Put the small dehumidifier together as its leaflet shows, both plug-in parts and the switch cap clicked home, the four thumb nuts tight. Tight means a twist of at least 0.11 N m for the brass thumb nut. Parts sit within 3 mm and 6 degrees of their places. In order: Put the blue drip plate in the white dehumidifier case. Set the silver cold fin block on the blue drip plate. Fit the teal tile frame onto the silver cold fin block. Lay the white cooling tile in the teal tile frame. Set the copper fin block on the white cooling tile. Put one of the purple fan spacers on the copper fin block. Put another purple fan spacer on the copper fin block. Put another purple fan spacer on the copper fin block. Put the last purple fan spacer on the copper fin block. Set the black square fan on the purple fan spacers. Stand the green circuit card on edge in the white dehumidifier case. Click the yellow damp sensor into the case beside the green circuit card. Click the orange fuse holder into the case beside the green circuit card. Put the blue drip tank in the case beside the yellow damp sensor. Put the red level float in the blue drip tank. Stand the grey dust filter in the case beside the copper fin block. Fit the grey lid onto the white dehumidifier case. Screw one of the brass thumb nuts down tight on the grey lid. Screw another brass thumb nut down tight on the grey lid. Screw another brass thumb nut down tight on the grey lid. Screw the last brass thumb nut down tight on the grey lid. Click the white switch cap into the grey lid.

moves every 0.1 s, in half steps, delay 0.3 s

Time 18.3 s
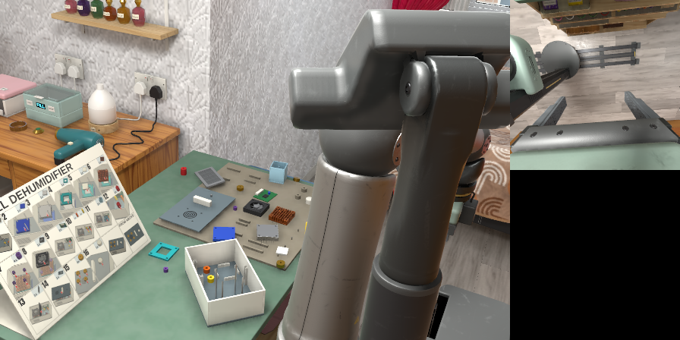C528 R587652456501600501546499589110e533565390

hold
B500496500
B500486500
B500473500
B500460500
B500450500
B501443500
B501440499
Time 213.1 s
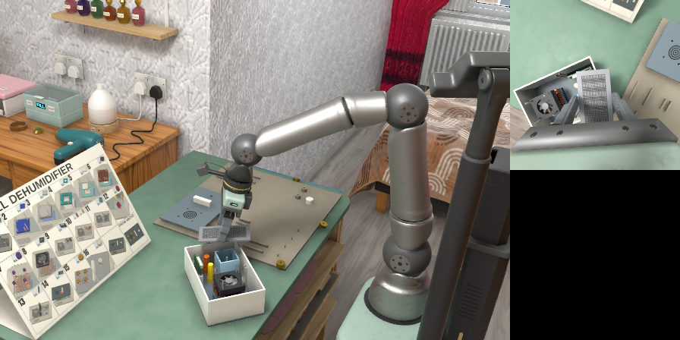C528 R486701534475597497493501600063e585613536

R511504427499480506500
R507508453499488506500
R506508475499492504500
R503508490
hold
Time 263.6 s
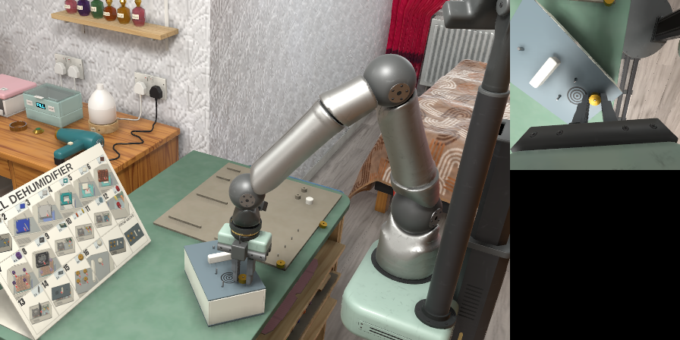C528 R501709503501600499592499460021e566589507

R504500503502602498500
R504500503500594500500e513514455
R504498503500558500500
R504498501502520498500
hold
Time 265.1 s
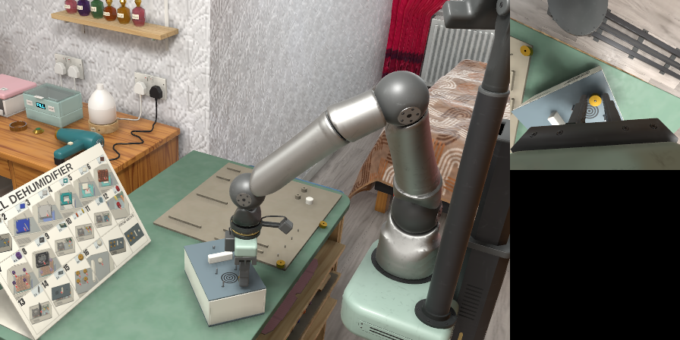C528 R502709503500600499509499400029e570593494

R500500500500396500500
R500498500500396500500
R500498500500396500500
R500500500500398500500
R500502500500396500500
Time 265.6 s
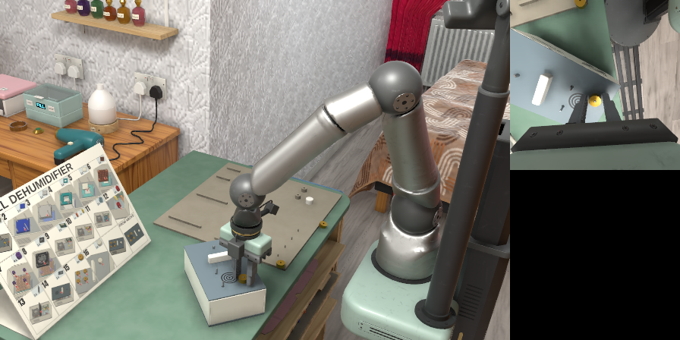C528 R502709504501600499587499450029e568590501

R498500500500396500500
R500500500500396498500
R500500500500396498500
R500500500500398500500
R500500500500398500500
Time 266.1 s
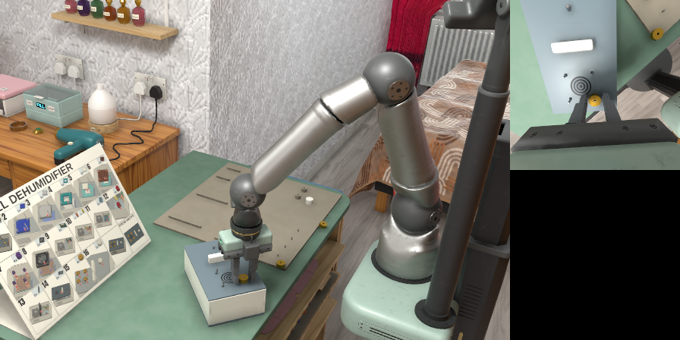C528 R501709503501600501589499546029e566589509

R500500500500396500500
R500498500500396500500
R502498500500396500500
R500500500500396498500
R500502500500398498500e494500511
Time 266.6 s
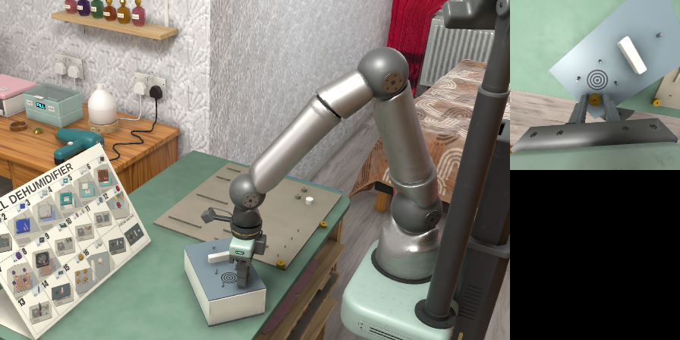C528 R500709503500600502509498600029e565588515

R500502500500398500500
R500500498500396500500
R500500500500396500500
R500500500500396500500
R500500500500396500500
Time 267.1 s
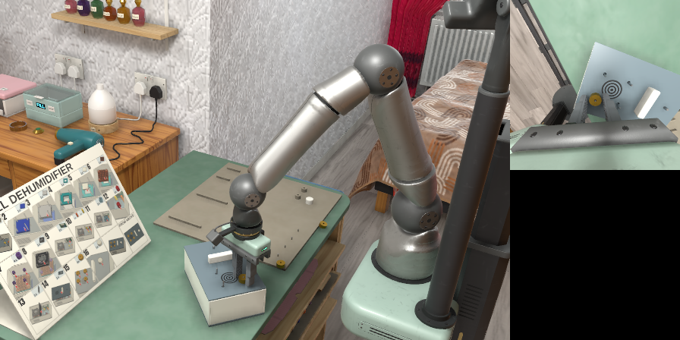C528 R501709502499600501421498561029e563588520

R500500500500396500500
R500500500500398500500
R500500500500398500500
R498500500500396500500
R500500500500396500500e494502515
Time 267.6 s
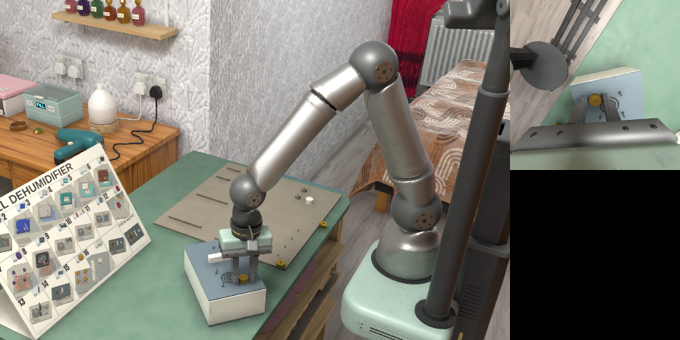C528 R502709502498600500406498466029e562588526

R500500500500396500500
R500500500500396500500
R500500502500400500500
R500500500500414500500
R500500500500428500500
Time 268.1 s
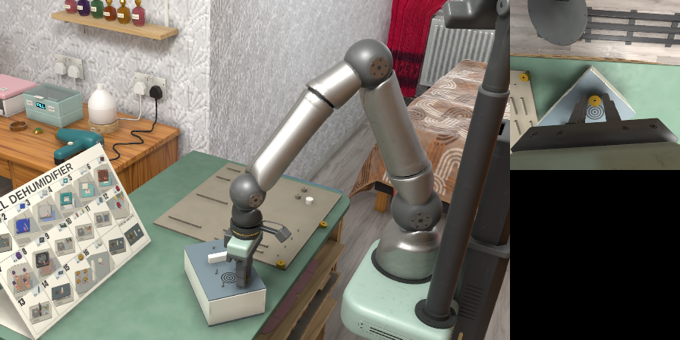C528 R502709503499600499478499403029e560588531

R500500500498436500500e483512546
R502500500498458500500e482512550
R500500502500484500500
hold
hold
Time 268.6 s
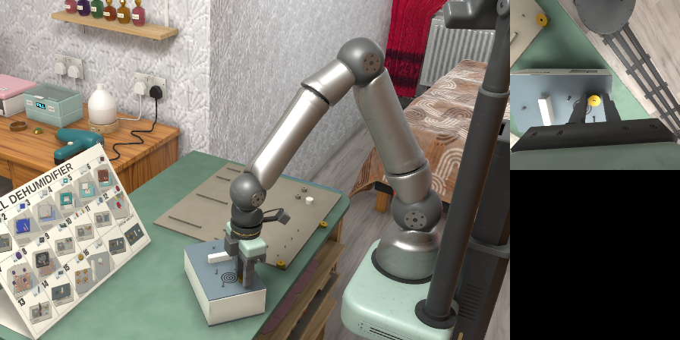C528 R502709503501600498549498413029e557590539

hold
R500500500500502500484
hold
hold
hold
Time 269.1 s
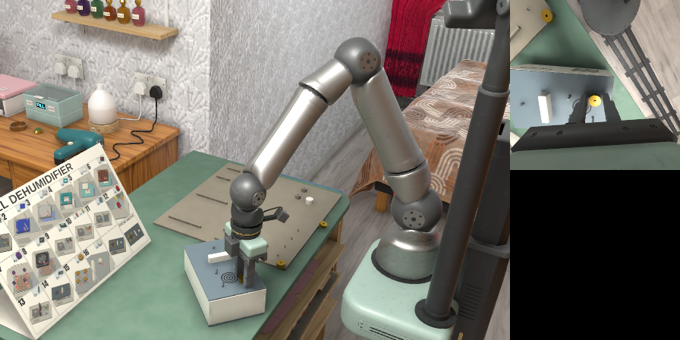C528 R502709503501600499551499414029e556591542

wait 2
R500500500500544500500e499502504
R500500500500588500500
R500500500500602500500
R500500500500604500500
R500500500500604500500e511492465
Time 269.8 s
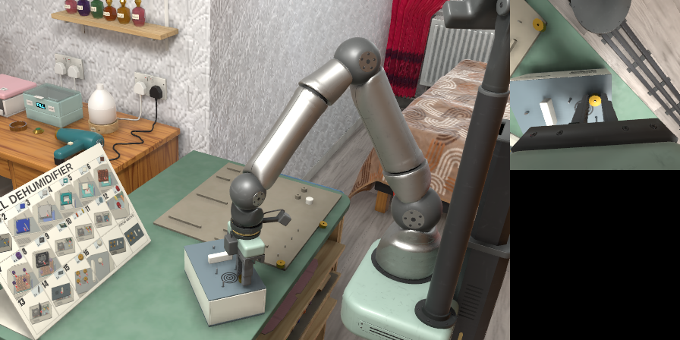C528 R502709503500600499530499405022e556591542

R500500500500604500500
R500500502500602500500
R500500502500604500500
R500500502500604500500
R500500502500604500500
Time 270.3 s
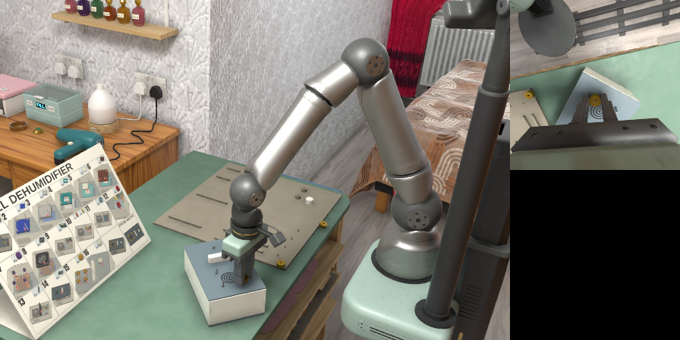C528 R502709502499600499436498423022e559589534

R500500502502604500500
R500500502502604498500
R500500502500604500500
R500500502500604500500
R500500502500604500500
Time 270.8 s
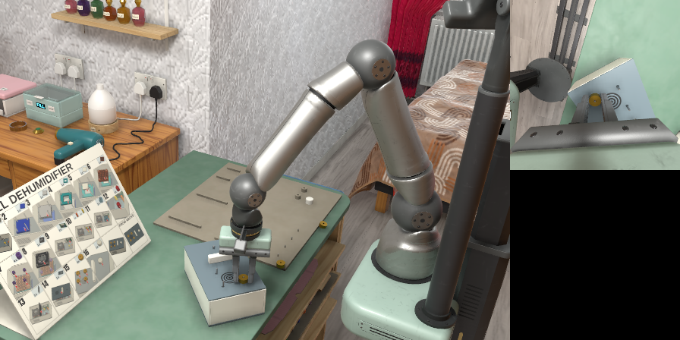C528 R501709502498600500401498513022e561588528

R500500502500604500500
R502500500500602500500
R502500500500602498500
R502500500500604498500
R502500500500604500500
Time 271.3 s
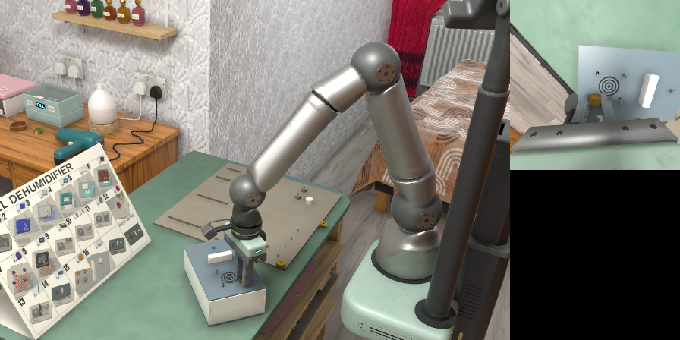C528 R500709502499600501458498591022e562588523

R502500500500604500500
R502500500500602500500
R502500500500602500500e508502475
R502500500500604500500
R500500500500604500500
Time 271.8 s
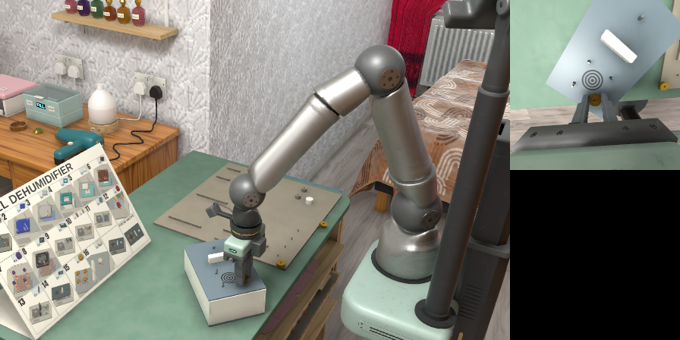C528 R500709503501600501553499585022e564588519

R500500500500604500500
R500500500500604500500
R500498500500604500500
R500498500500604500500
R500498500500604500500
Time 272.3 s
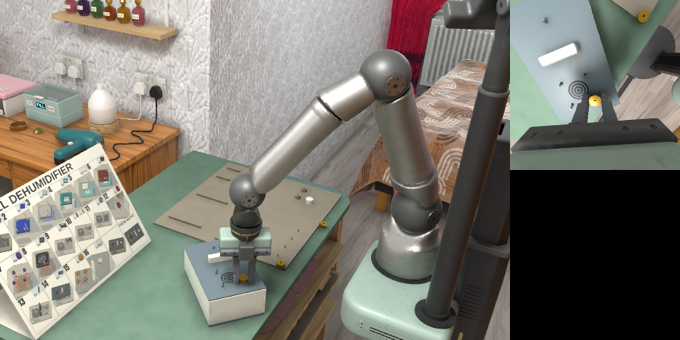C528 R501709504501600500600499501022e565588512

R500498500500602500500
R500498500500604500500
R500500500500604500500e509508465
R500500502500596500500e514514448
R500498502500558500500
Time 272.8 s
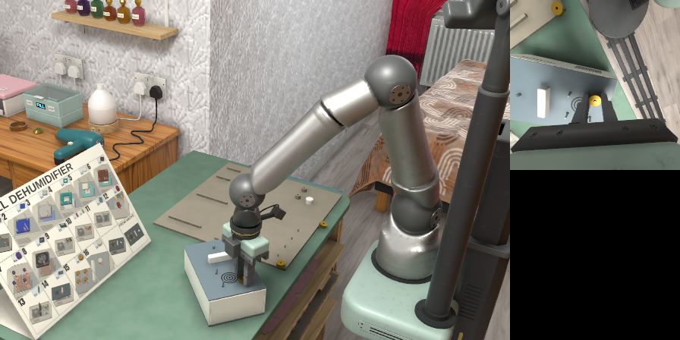C528 R502709503501600499555498416022e567589507

R498498502502520500500
hold
hold
R500500502500498502515
R500500502500498502507
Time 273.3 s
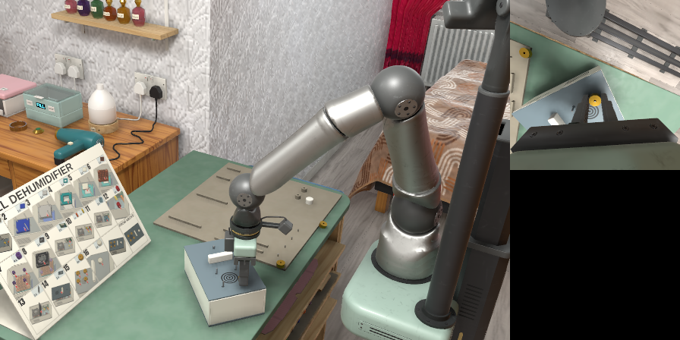C528 R502709503500600498501498400022e569591498

hold
R500500500
R500500500500492500500e501502492
R500500500500456500500e501502492
R500500498500416500500
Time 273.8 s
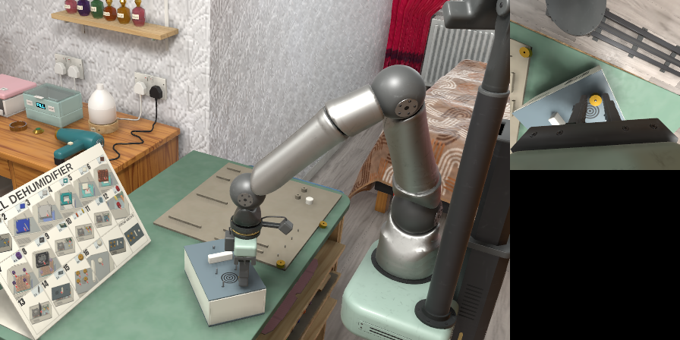C528 R502709503500600498501498400029e569591498

R500500500500400500500
R500500500500396500500
R500500498500396500500
R500500500500396500500
R500500500500396500500
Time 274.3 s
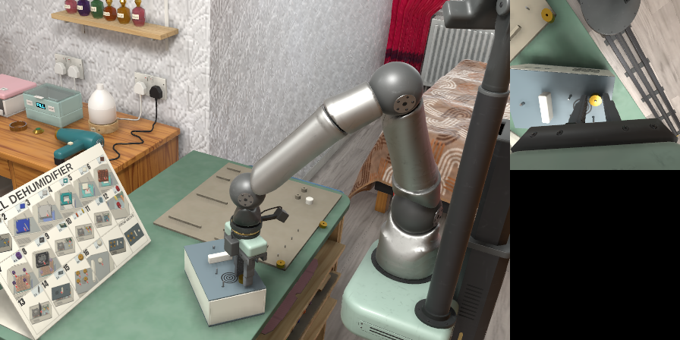C528 R502709504501600498560498420029e568590501

R500500500500396500500
R500498500500396500500
R500500502500396500500
R500500502500398500500
R500500500500396500500
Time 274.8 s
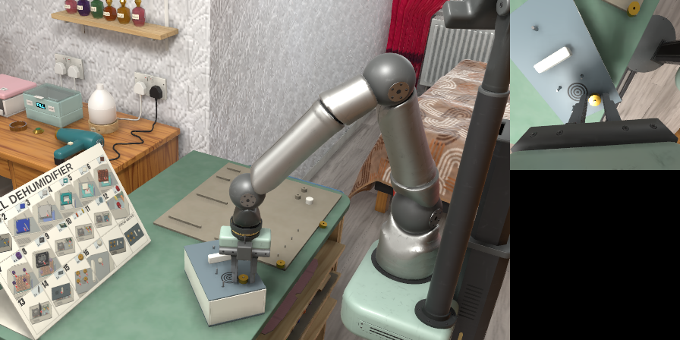C528 R501709504501600500600499508029e566589508

R500500498500396500500
R500500500500396500500
R500500500500396500500
R500500500500398500500
R500500500500396500500
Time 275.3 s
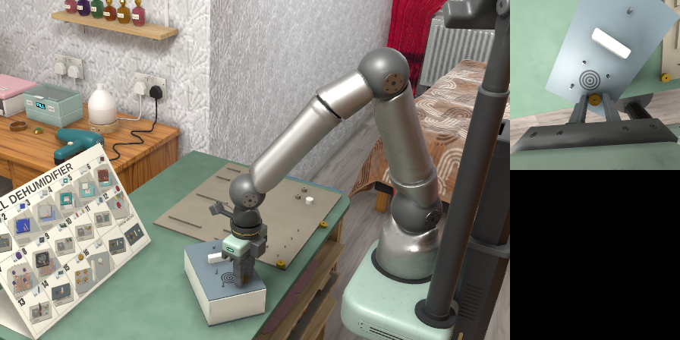C528 R500709503501600501547499588029e565588515

R500500500500396500500
R500500500500398500500
R500500500500396500500
R500500500500396500500
R500500500500398500500
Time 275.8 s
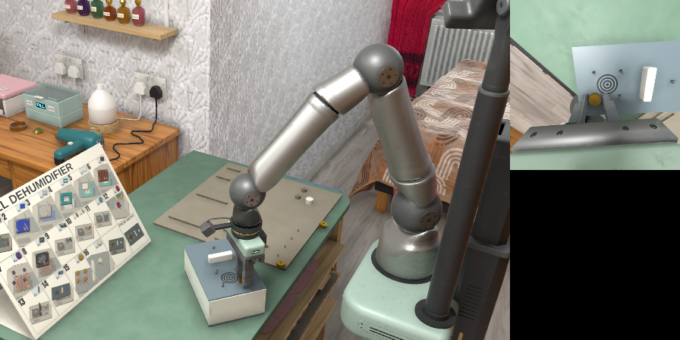C528 R501709502499600501451499587029e563588520

R500500500500396500500e496500512
R500500500500396500500
R500500500500396500500
R500500500500396500500
R500500500500398500500
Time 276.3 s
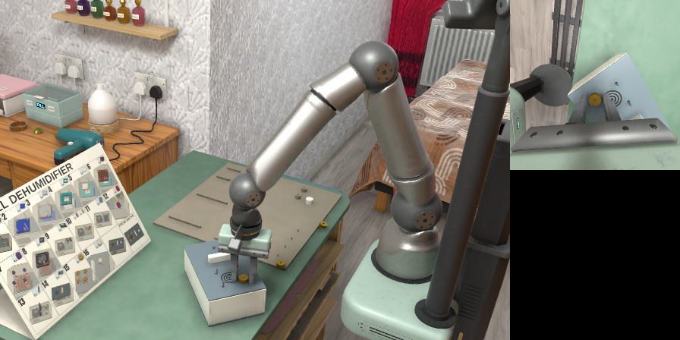C528 R501709502499600500400499505029e562588525

R500500500500398502500
R500500500500396502500
R502500500500396500500
R500502500500396500500
R500502500500396500500
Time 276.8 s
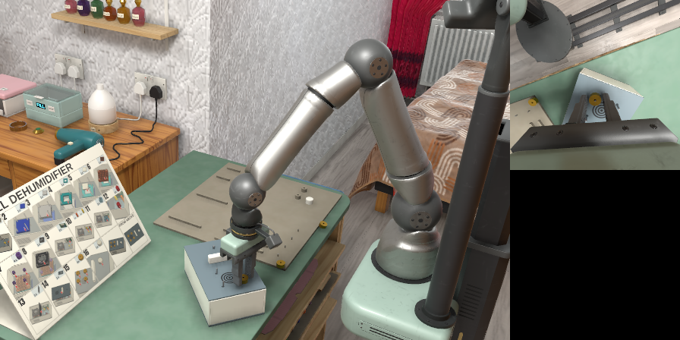C528 R502709502499600499441498419029e560588531

R500500500500396500500
R500500500500404500500e486510538
R500500500500442500500
R500500500500482500500
hold
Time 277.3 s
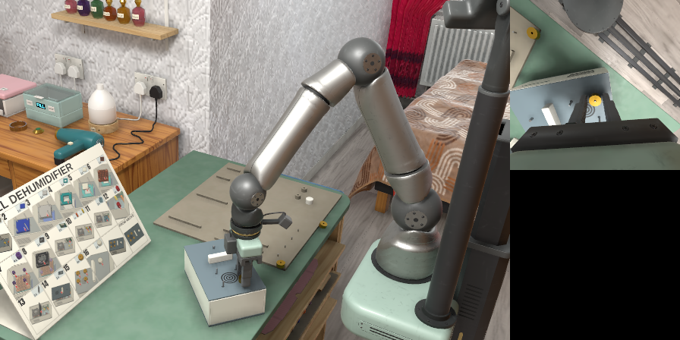C528 R502709503500600499536499407029e558590538

hold
R500500502500500500484
hold
hold
hold
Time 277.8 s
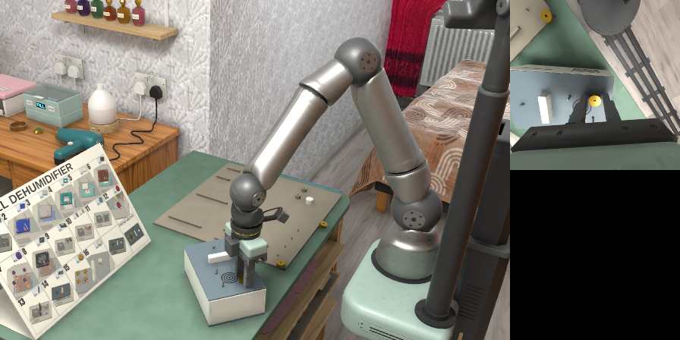C528 R502709503501600499551499414029e556591541

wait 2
R498500500500544500500e497502508
R498500500500588500500
R498500500500602500500
R498500500500602500500
R498500500500602500500e513492466
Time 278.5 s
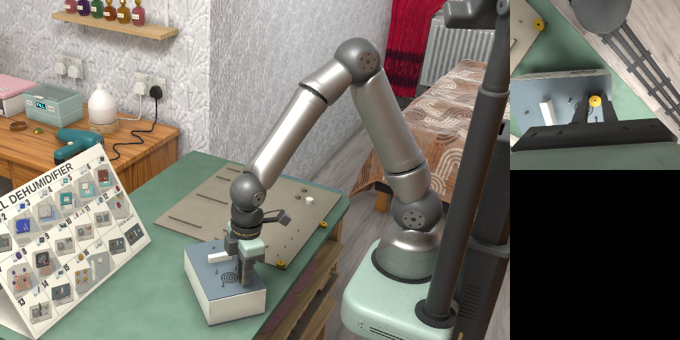C528 R502709503500600499530499405022e556591542

R498500502500602502500
R498500502500602502500
R498500502500604500500
R500500502502604500500
R500500502502602500500
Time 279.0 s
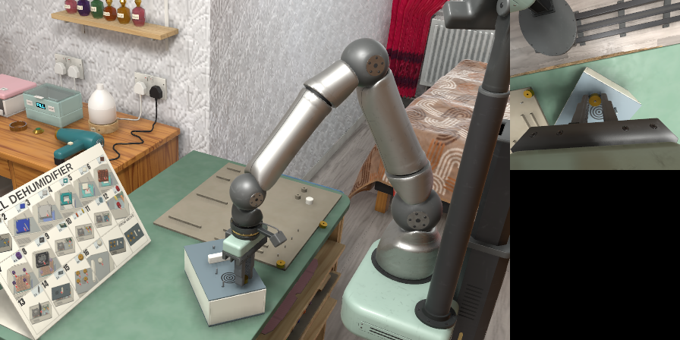C528 R502709502499600498438498422022e559589534

R500498502500602500500
R500498502500602500500
R500498502500602500500
R500498502500602500500
R502498502500602498500
